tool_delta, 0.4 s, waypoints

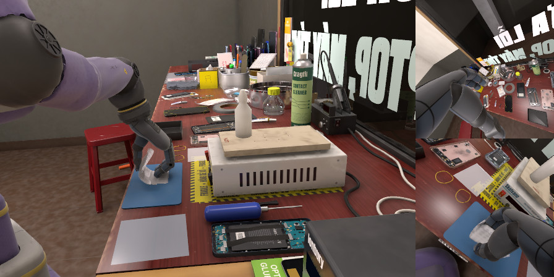R -144 290 650, -36 93 -1, 93 36 7, 25, tips 18 23 106, 26 63 106, 7 63 106. L -200 -321 937, 0 100 0, -66 0 -75, 83, tips 17 11 104, 26 -92 107, 7 -92 107. Camera 315, -2 34 94, 100 6 0

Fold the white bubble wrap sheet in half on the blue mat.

R499503497531500500501t500500500i500501500m500501500 L500500500
